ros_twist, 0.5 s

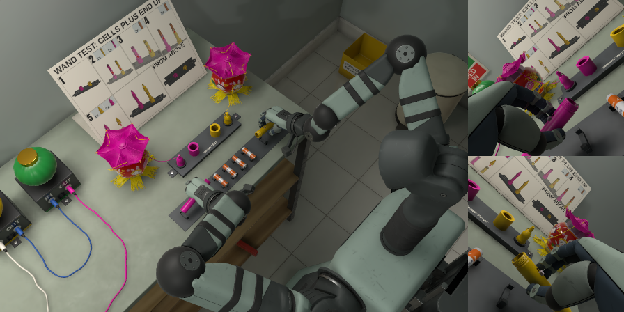R 526 -140 879, 34 11 -93, 94 -9 33, 14, tips 13 26 104, 20 52 105, 6 52 105, -8 34 53. L 521 137 879, 35 -11 -93, -94 -12 -33, 14, tips 13 -25 104, 19 -51 105, 5 -51 105, -8 -34 53. Base. Camera 53 430 2010, 36 -34 -87, -71 -70 -3

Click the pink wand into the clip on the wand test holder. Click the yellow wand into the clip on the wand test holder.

right_twist: {linear: {x: 0.070, y: 0.077, z: 0.092}, angular: {x: 1.06, y: -0.11, z: -0.13}}
right_gripper: {position: 0.000}
right_thumb: {thumb_x: 0.000, thumb_y: 0.000, thumb_z: 0.000}
right_index: {index_x: 0.000, index_y: 0.000, index_z: 0.000}
right_middle: {middle_x: 0.000, middle_y: 0.000, middle_z: 0.000}
right_ring: {ring_x: 0.000, ring_y: 0.000, ring_z: -0.005}
left_twist: {linear: {x: 0.075, y: -0.068, z: 0.091}, angular: {x: -1.04, y: -0.16, z: 0.15}}
left_gripper: {position: 0.001}
left_thumb: {thumb_x: 0.000, thumb_y: 0.000, thumb_z: 0.000}
left_index: {index_x: 0.000, index_y: 0.000, index_z: 0.000}
left_middle: {middle_x: 0.000, middle_y: 0.000, middle_z: 0.000}
left_ring: {ring_x: 0.000, ring_y: 0.000, ring_z: -0.005}
cmd_vel: {linear: {x: 0.000, y: 0.000}, angular: {z: 0.000}}
